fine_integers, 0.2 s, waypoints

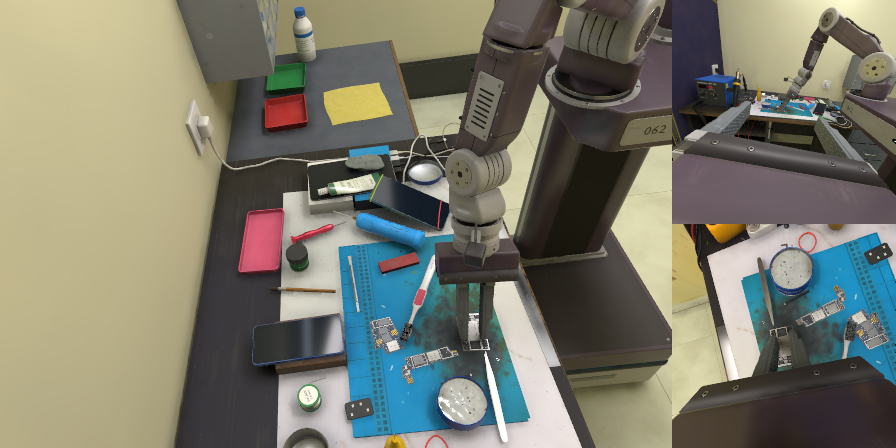R 386 -447 22, 42 -3 -91, -7 -100 0, 20. L 411 102 232, -3 -100 -7, -99 4 -11, 110. Camera 745 -611 699, -67 -4 -74, 6 99 -11
38607,-44731,2180,30483,-1051,6731,1956,41074,10206,23243,11798,-13572,12276,11000

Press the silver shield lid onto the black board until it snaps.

39632,-44701,2488,30469,-1185,6711,1593,41088,10216,23237,11790,-13575,12286,11000
